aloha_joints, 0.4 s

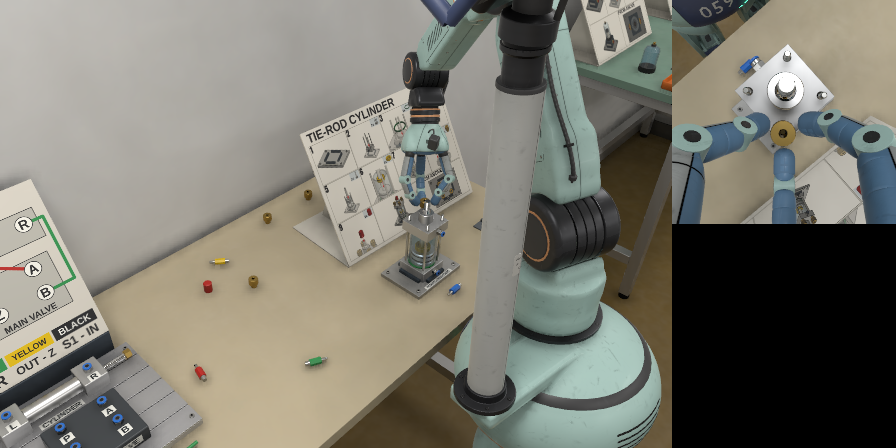R joints 14 23 115 12 65 -49, 327 -39 166, -38 28 -88, 85 48 -22, 27, tips 0 -21 146, 19 10 147, -19 11 147. Torso joints 320. Base. Camera -421 741 916, 64 -47 -61, -60 -80 0
[0.251, 0.393, 2.015, 0.210, 1.139, -0.848, 0.19, 0.000, -0.021, 0.146, 0.019, 0.010, 0.147, -0.019, 0.011, 0.147, 0.320, 0.000, 0.000, 0.000]

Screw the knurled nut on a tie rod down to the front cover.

[0.251, 0.392, 2.017, 0.210, 1.139, -1.737, 0.18, 0.000, -0.021, 0.146, 0.018, 0.010, 0.147, -0.019, 0.011, 0.147, 0.320, 0.000, 0.000, 0.000]
